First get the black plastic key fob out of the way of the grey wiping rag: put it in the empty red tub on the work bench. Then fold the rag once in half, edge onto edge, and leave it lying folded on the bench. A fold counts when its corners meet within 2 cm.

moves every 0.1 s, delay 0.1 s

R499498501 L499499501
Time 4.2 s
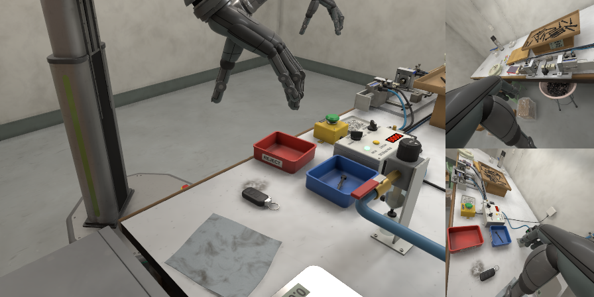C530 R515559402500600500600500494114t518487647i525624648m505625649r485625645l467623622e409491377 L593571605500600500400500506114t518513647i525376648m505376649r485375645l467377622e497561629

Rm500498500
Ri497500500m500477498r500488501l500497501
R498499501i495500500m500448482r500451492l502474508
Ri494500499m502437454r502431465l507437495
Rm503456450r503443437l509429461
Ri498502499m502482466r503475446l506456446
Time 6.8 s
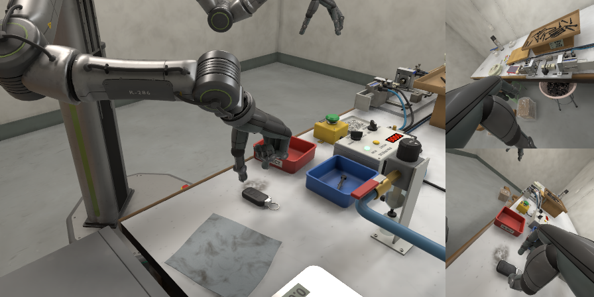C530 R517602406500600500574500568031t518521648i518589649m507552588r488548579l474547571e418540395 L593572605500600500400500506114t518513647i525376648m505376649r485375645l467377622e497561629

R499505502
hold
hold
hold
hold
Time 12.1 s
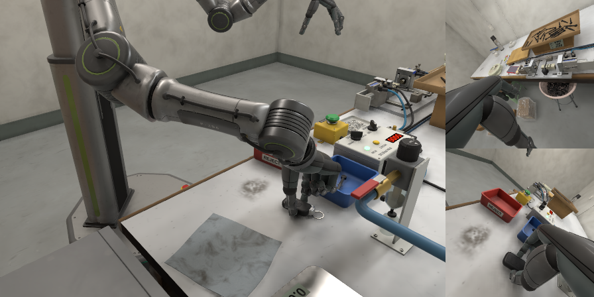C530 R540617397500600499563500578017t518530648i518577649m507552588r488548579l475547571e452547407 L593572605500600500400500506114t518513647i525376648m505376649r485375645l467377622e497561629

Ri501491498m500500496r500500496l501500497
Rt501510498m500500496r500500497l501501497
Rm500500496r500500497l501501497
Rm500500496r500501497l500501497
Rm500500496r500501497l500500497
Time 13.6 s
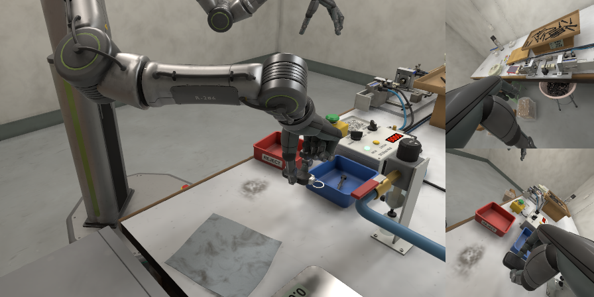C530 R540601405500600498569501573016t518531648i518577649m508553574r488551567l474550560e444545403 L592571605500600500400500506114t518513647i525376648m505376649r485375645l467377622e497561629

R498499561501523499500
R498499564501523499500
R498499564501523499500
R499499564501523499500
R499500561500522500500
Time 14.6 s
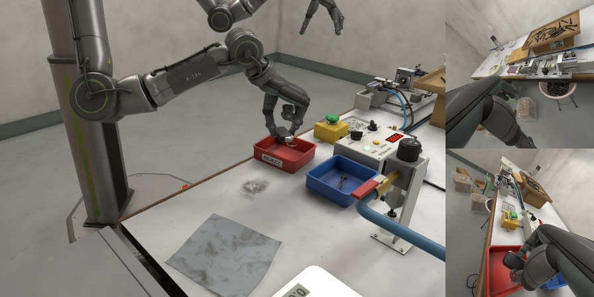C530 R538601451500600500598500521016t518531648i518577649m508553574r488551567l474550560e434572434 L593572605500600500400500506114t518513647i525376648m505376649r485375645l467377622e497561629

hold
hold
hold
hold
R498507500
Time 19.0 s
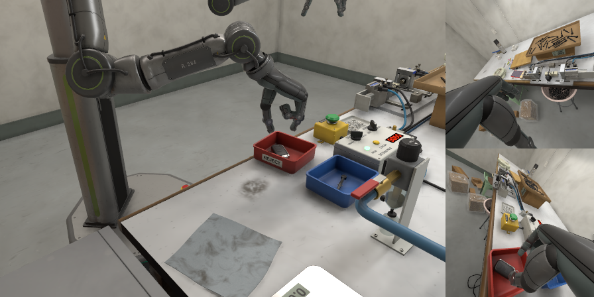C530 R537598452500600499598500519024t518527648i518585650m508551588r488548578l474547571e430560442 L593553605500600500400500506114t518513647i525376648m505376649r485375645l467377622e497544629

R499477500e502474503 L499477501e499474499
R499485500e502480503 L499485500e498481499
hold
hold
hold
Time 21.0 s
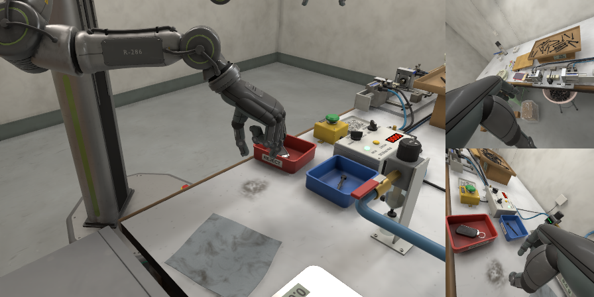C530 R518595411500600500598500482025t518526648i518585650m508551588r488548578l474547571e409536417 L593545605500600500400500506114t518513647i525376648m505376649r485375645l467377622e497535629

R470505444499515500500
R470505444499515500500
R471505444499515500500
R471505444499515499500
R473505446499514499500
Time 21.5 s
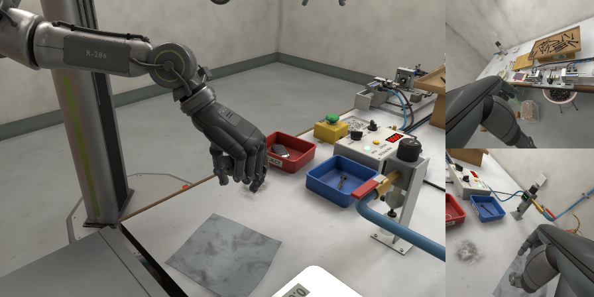C530 R507598387499600500592501461025t518526648i518585650m508551588r488548578l474547571e401525406 L593545605500600500400500506114t518513647i525376648m505376649r485375645l467377622e497535629

R475505451499513500500
R480504462499510500500
R485503473499507500500
R491501485499504500500
hold
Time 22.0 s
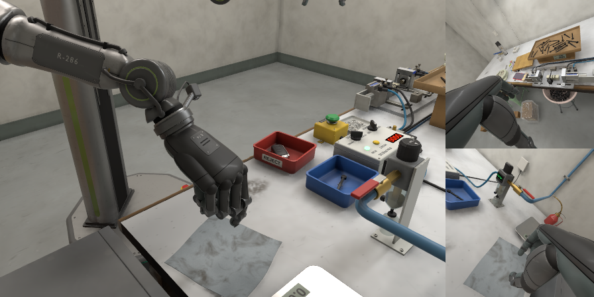C530 R499600369500600500585500448025t518526648i518585650m508551588r488548578l474547571e398518401 L593545605500600500400500506114t518513647i525376648m505376649r485375645l467377622e497534629

hold
hold
hold
R500508502
R500519503
R500529504
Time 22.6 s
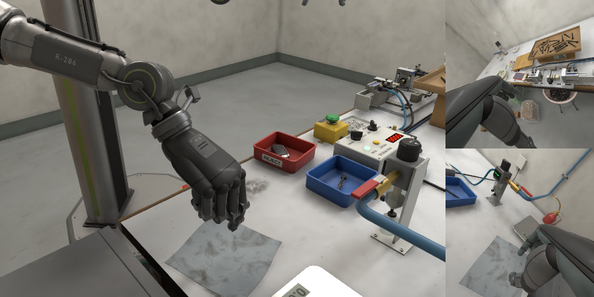C530 R499601368500600500585500447025t518526648i518585650m508551588r488548578l474547571e398518401 L593545605500600500400500506114t518513647i525376648m505376649r485375645l467377622e497534629

R500531504
R500527503
R500522502
R499518501
R500515501
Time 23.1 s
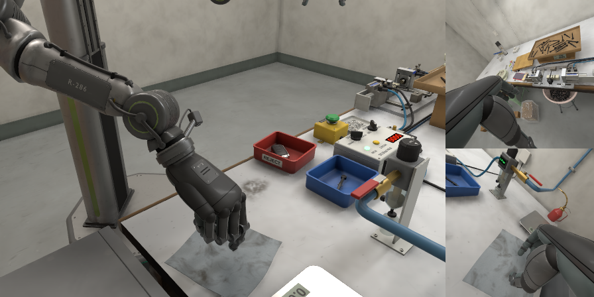C530 R499613369499600500585500447025t518526648i518585650m508551588r488548578l474547571e402526407 L593545605500600500400500506114t518513647i525376648m505376649r485375645l467377622e497534629

R500509501
hold
R499500501
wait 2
R499499501
R499500501
hold
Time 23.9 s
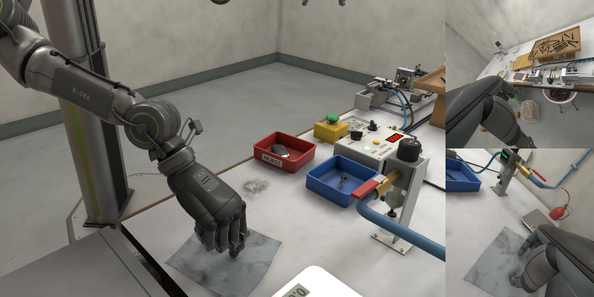C530 R499617369500600500585500447025t518526648i518585650m508551588r488548578l474547571e404528409 L593545605500600500400500506114t518513647i525376648m505376649r485375645l467377622e497534629

hold
Ri500501500
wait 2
R497500506500501500500
R494500515500503500500
R490500525500505500500
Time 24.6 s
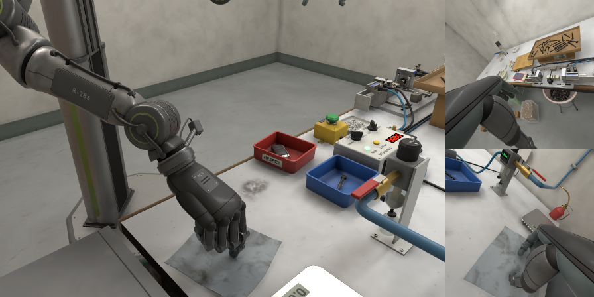C530 R499617370500600499584500446025t518526648i518586649m508551588r488548578l474547571e404528409 L593545605500600500400500506114t518513647i525376648m505376649r485375645l467377622e497534629

R487500533500506500500
R486500536500507500500
R485500537500508500500i500500499
R485501537500508500500
R485500538500508500500
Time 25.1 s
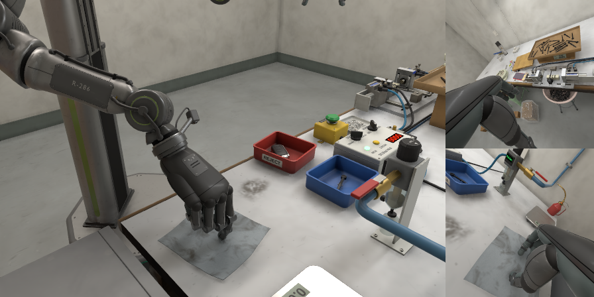C530 R493617382500600499579500438025t518526648i518586649m508551588r488548578l474547571e396532415 L593545605500600500400500506114t518513647i525376648m505376649r485375645l467377622e497534629

R486501538500507500500
R486501537500507500500i500500501
R486501537500508500500t501503499i500499500
R485501537500508500500t501507499i501495499m500500497r500500498l500500498
R486501536500507500500t501508499i501493499m500500496r500500496l501500497
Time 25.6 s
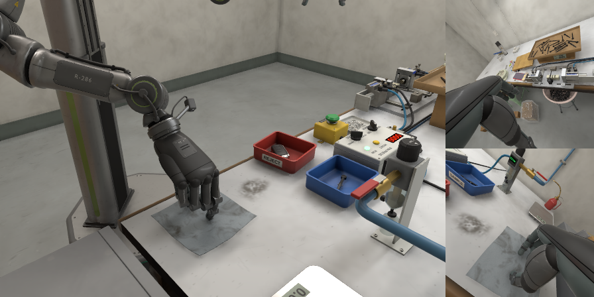C530 R487617397500600499572499430022t518529647i518586649m508551588r488548578l474547571e388537425 L593545605500600500400500506114t518513647i525376648m505376649r485375645l467377622e497534629

R487500532500506500500t500504500i500496500m500500496
R490500524500505500500m500500496r500500497l501501497
R494500514m500500496r500500497l500501497
Rt500498500m500501497r500501497
Rt500498501m500501500r500501499
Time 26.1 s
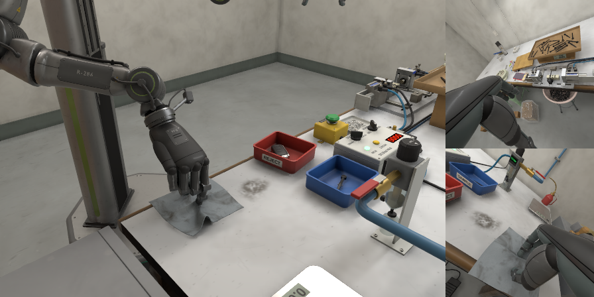C530 R483617407500600499566499425013t518535647i518581648m508551581r488548573l475548566e383541436 L593545605500600500400500506114t518513647i525376648m505376649r485375645l467377622e497534629

R499500501501500500500i500501501m500500502r500501501l500500501
Rt500498501m500500503r500500502l500499502
Rm500500503r500500503l501499503
Rt500499500m500500503
Rr500500502
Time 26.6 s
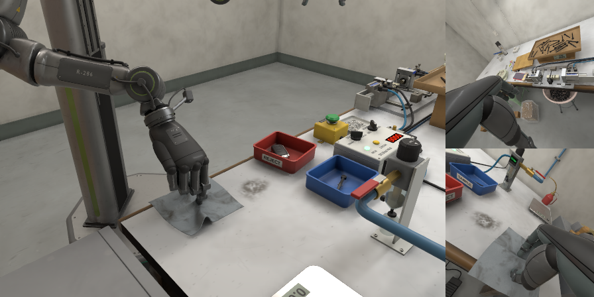C530 R483617408500600499566500425016t518533648i518582649m508552584r488548575l475547568e382541436 L593545605500600500400500506114t518513647i525376648m505376649r485375645l467377622e497534629

R498501502l500500501
R496501505m499500501r500500501
R493501508r500500501l500500501
R491501511m500500501
R491500510m500500501
R493500508
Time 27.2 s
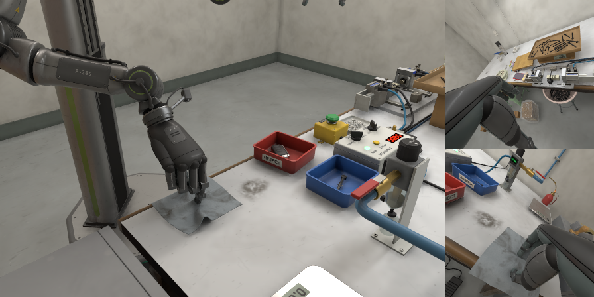C530 R482617409500600499566499425017t518533648i518583650m507552586r489548577l475547569e381541437 L593545605500600500400500506114t518513647i525376648m505376649r485375645l467377622e497534629

R496501503r500500501
R500501499
R503501495t500496501m500500502r500500502l500500501
R505500493t500493501i499503500
R505500493t500493500i499505500
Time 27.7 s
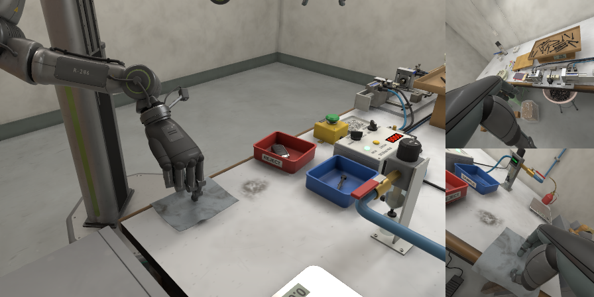C530 R481617410500600499566499425017t518532648i519581649m507551587r489548578l475547570e380541438 L593545605500600500400500506114t518513647i525376648m505376649r485375645l467377622e497534629

Rt500495500i499505500
R502500498t500496500i499505500
hold
R500500500i499506500
hold
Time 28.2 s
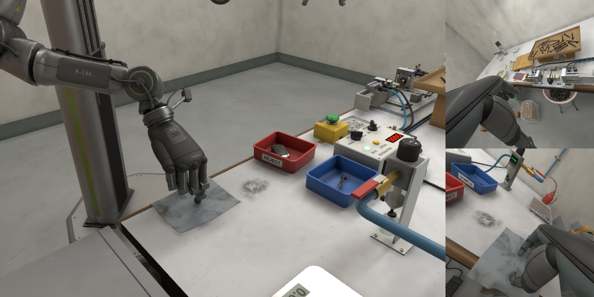C530 R482617409500600500566500425023t518527648i518584649m507552588r489548579l474547570e382541436 L593545605500600500400500506114t518513647i525376648m505376649r485375645l467377622e497534629

hold
Ri500502501
Ri500498500
Rt501498500
Ri500497500
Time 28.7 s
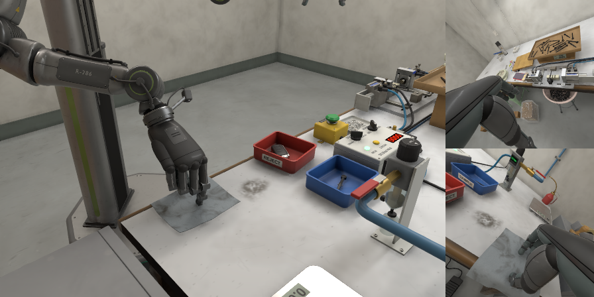C530 R482617409500600500566500425028t518524648i518588649m507551588r489548579l474547570e382541436 L593545605500600500400500506114t518513647i525376648m505376649r485375645l467377622e497534629

Rt501499500i500497500
hold
R500500499500499500500t500501500i500497500
R502500498500498500500
R503501496500496500500i501497500
R503500496500496500500t500502500
hold
R501501499
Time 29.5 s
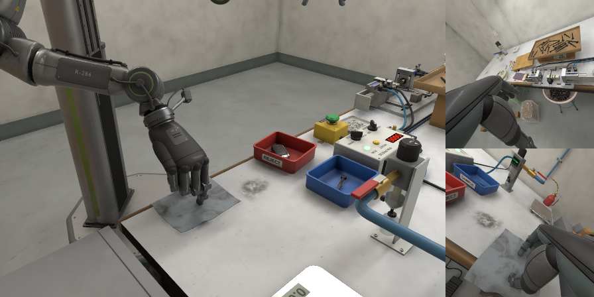C530 R483617407500600500569500427026t518524648i518584649m507551588r489548579l474547570e382540435 L593545605500600500400500506114t518513647i525376648m505376649r485375645l467377622e497534629

Rt500502500
Rt500502500i499502500
hold
R500500500
R501499499t500502500i499502501
R502497498
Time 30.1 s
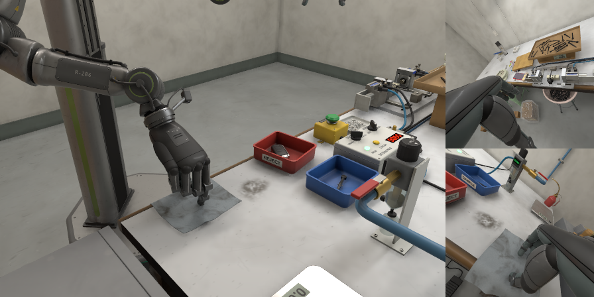C530 R483617407500600500569500428025t518526648i518584649m507552588r489548579l474547570e382540434 L593545605500600500400500506114t518513647i525376648m505376649r485375645l467377622e497534629

R500490499499500499500
R497481502498500498500t499500500i500501500
R492480508494501495500t500499500
R488486514489501491500i500499499
R483494520485502487500
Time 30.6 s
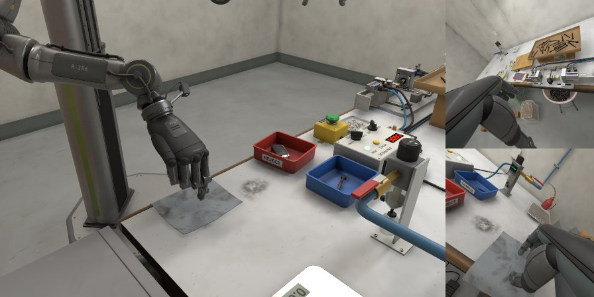C530 R483612407503600496569495428025t518527648i518586650m507552588r489548579l474547571e380539434 L593545605500600500400500506114t518513647i525376648m505376649r485375645l467377622e497534629

R482498522483502485500
R481499523483503485500
R482501521483502486500
R483502519484502487500
R486504516486501488500
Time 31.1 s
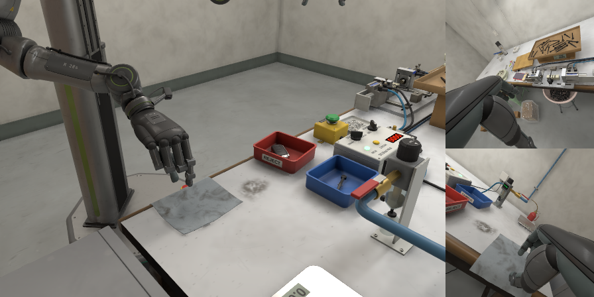C530 R477611414522594474563466430025t518526648i518585649m507552588r489548579l474547571e368542456 L593545605500600500400500506114t518513647i525376648m505376649r485375645l467377622e497534629

R489505514487501489500
R491507512488500490500
R492508510488500490500
R493508509489500490500
R494511508490500490500
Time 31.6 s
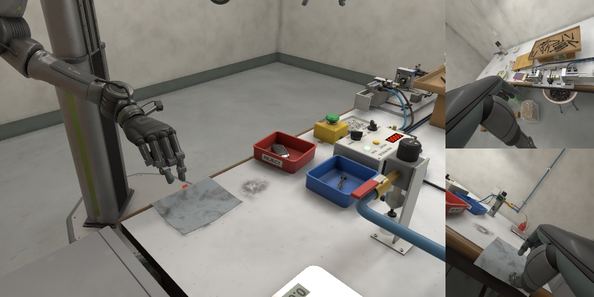C530 R473613418536583457555444438025t518526648i518585649m507552588r489548579l474547571e364544472 L593545605500600500400500506114t518513647i525376648m505376649r485375645l467377622e497534629

R495515507491500492500
R498519505493499494500
R500521502
R500518500498499498500
R500511499
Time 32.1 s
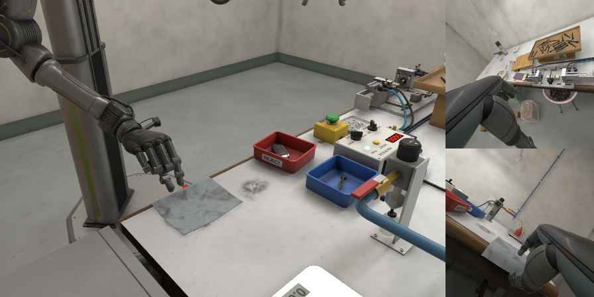C530 R472620420544574449549433444025t518526648i518585649m507552588r489548579l474547571e369547477 L593545605500600500400500506114t518513647i525376648m505376649r485375645l467377622e497534629

hold
hold
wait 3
R499500500
R499501499
hold
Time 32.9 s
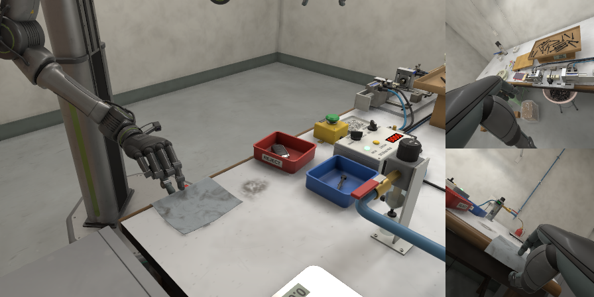C530 R472622419544574449549433445025t518526648i518585649m507552588r489548579l474547571e370547477 L593545605500600500400500506114t518513647i525376648m505376649r485375645l467377622e497534629

hold
hold
hold
R502501498500501500500t500496500i500504500
R505503495t500493500i500507500
R508504490t500490500i500509500
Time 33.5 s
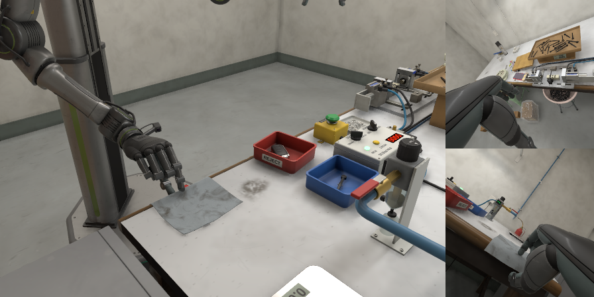C530 R473623419544574449549433445028t518524648i518588649m507552588r489548579l474547571e371548476 L593545605500600500400500506114t518513647i525376648m505376649r485375645l467377622e497534629

R510503488t500493500
R510500487
R508496490
R505490494i500501500
R501485499
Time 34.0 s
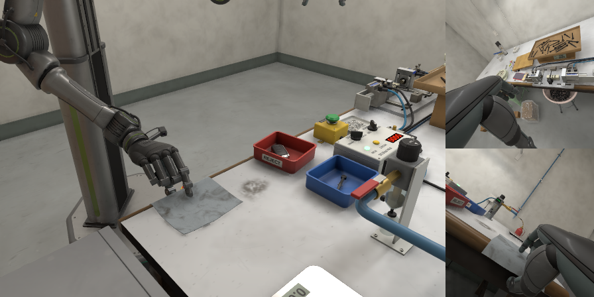C530 R477623414544574449549433444040t518516648i518595649m507552588r489548579l474547571e375549472 L593545605500600500400500506114t518513647i525376648m505376649r485375645l467377622e497534629

R498483502
R498481502500500500500
R498481502
R499482500
R500487500
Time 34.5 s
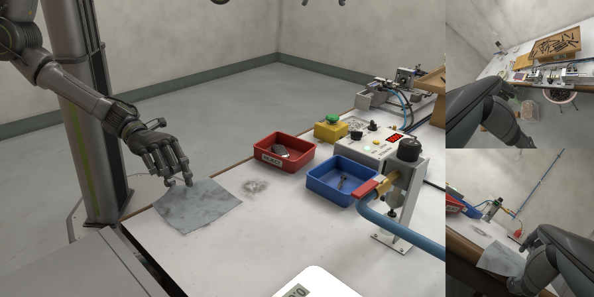C530 R477616414543574449549433444040t518516648i518596649m507552588r489548579l474547571e371547472 L593545605500600500400500506114t518513647i525376648m505376649r485375645l467377622e497534629

R500492500 L499499500
hold
hold
hold
hold
